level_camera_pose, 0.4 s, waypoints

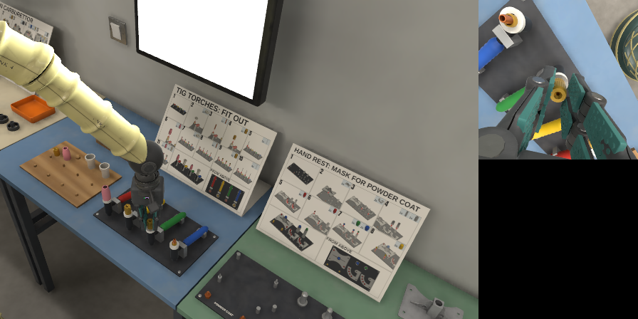R -162 905 779, 0 100 1, -100 0 -7, 18. Base. Camera 1026, 6 64 76, 100 -10 0
R459726445500600501400500493018 B500500500

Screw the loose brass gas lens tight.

R459726445500600501400500493024
